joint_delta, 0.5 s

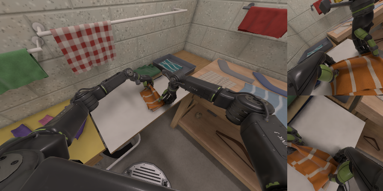R joints 78 15 -92 65 -100 74 -82, 555 -21 36, -33 50 -80, 60 -54 -59, 49, tips 15 15 124, 21 79 125, 4 79 125, -13 79 122, -28 82 110. L joints 61 23 -60 54 96 -46 -37, 648 82 53, 4 -30 -95, -65 71 -26, 0, tips 17 -42 122, 20 -58 125, 4 -56 125, -12 -52 120, -28 -53 109. Torso joints 429. Base. Head 12 48. Camera 102 17 576, 65 14 -74, 21 -98 0

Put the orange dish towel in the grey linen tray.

R499498495541490503543501t500501500i500500500m500500500r500500500 Lt501484493i500513495m500504498r500500500l500500500 B500500500
